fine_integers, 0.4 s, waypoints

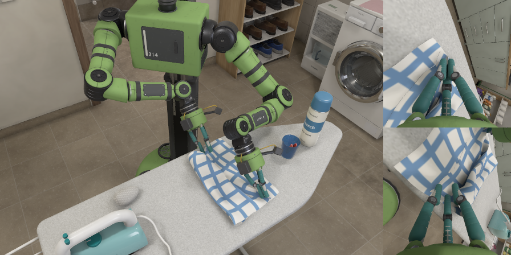R 352 218 902, 46 53 -71, 46 53 71, 24. L 492 431 900, 47 53 -70, 46 53 71, 4. Camera 1092 338 1757, -69 -17 -71, -23 97 0
35185,21789,90174,9374,25093,10407,2415,49244,43102,89954,9369,25005,10388,418

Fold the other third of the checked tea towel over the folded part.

35136,21597,89526,9408,25095,10325,1350,49297,43125,89874,9395,25015,10263,19
